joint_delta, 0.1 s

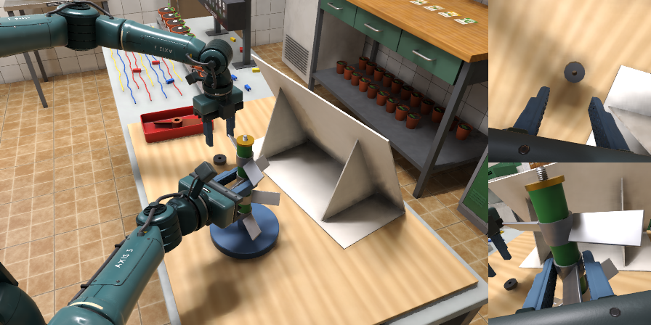R joints 68 4 -101 76 -28 -29 -73, 561 191 169, 67 72 -18, 73 -68 0, 33. L joints 72 57 -81 73 -97 81 137, 517 419 107, 0 0 -100, 85 53 0, 50. Torso joints 504. Camera 525 -356 656, 5 77 -63, 100 -6 0

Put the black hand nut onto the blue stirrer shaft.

R500500500500499500500468 L464486495456496456479500
